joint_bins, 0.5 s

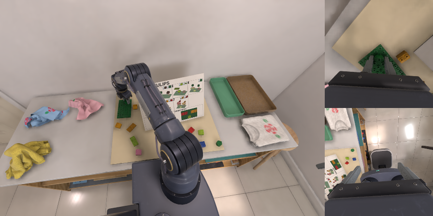R joints -32 28 22 77 -22 94 55, 375 32 485, 0 0 -100, 0 -100 0, 110. L joints 114 60 -3 50 14 52 -80, -193 722 36, 0 0 -100, 68 -74 0, 31. Torso joints 589. Base. Head 82 55. Camera -20 74 832, 8 57 -82, 99 -14 0

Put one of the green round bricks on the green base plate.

128 128 128 128 128 128 128 255 128 131 128 126 128 128 128 0 128 128 128 128 128 128
